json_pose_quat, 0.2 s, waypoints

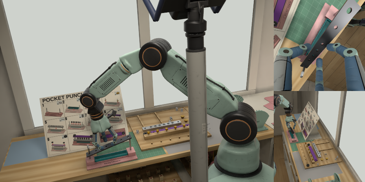R 424 359 100, 2 -16 -99, -98 17 -4, 44, tips 0 -31 146, 25 14 147, -25 14 147. Base. Camera -601 646 787, 84 -38 -38, -44 -90 -7
{"arm": {"position": [0.424, 0.359, 0.100], "rotation": [0.045, 0.641, -0.763, 0.067], "gripper": 0.044, "thumb": [0.000, -0.031, 0.146], "index": [0.025, 0.014, 0.147], "middle": [-0.025, 0.014, 0.147]}, "base": [0.000, 0.000, 0.000]}

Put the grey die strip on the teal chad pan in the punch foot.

{"arm": {"position": [0.419, 0.358, 0.099], "rotation": [0.066, 0.623, -0.769, 0.126], "gripper": 0.055, "thumb": [0.000, -0.035, 0.147], "index": [0.030, 0.017, 0.147], "middle": [-0.030, 0.017, 0.147]}}
